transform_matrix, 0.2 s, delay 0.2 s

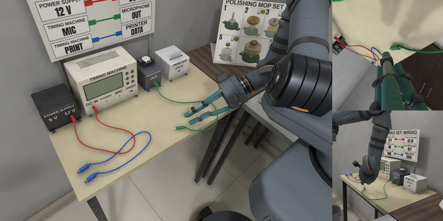R 450 38 61, 31 76 -57, -21 -53 -82, 24. Camera 138 429 633, 50 -44 -75, -59 -80 7
matrix: 0.927 -0.214 0.308 0.450 -0.375 -0.533 0.759 0.038 0.001 -0.819 -0.574 0.061; gripper: 0.024

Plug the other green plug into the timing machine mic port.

matrix: 0.933 -0.208 0.293 0.448 -0.359 -0.537 0.763 0.042 -0.001 -0.817 -0.576 0.052
